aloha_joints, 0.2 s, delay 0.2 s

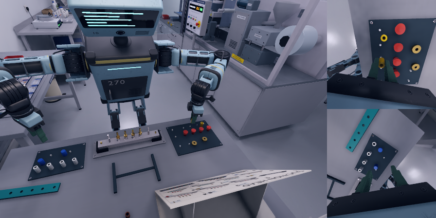R joints 136 77 -101 120 -82 94 -92, 410 -382 152, 1 0 -100, -71 -70 -1, 52. L joints 126 71 -106 126 -92 82 -50, 398 327 64, 0 0 -100, 97 -26 0, 16. Torso joints 408. Base. Camera 947 -57 657, -73 27 -63, 30 95 6
[2.192, 1.243, -1.847, 2.200, -1.601, 1.437, -0.878, 0.15, 2.375, 1.336, -1.765, 2.087, -1.436, 1.648, -1.603, 0.48, 0.408, 0.000, 0.000, 0.000]

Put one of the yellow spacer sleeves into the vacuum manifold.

[2.266, 0.999, -1.772, 2.206, -1.470, 1.492, -0.639, 0.00, 2.378, 1.337, -1.763, 2.087, -1.434, 1.650, -1.603, 0.48, 0.407, 0.000, 0.000, 0.000]
